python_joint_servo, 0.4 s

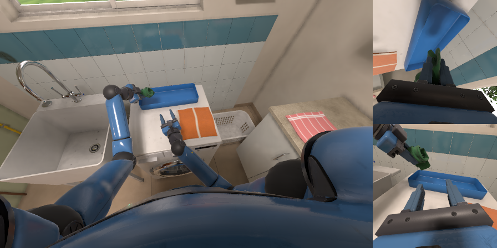R joints -39 -5 112 -57 -34 -142, 546 27 1003, 98 19 -6, 20 -94 27, 52. L joints 4 30 93 28 -83 -75, 716 154 1021, 61 -43 -67, 79 33 51, 17. Torso joints 661. Base. Camera 99 -12 1574, 53 -9 -84, -17 -99 0
right.servo_j([-0.682, -0.093, 1.954, -0.994, -0.597, -2.477])
right.gripper.move(0.052)
left.servo_j([0.066, 0.527, 1.616, 0.489, -1.448, -1.313])
left.gripper.move(0.017)
torso.move(0.661)
base.move(0.000, 0.000, 0.000)

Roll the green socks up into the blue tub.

right.servo_j([-0.485, -0.131, 2.158, -0.413, -0.821, -2.212])
left.servo_j([-0.027, 0.605, 1.469, 0.311, -1.366, -0.714])
left.gripper.move(0.009)
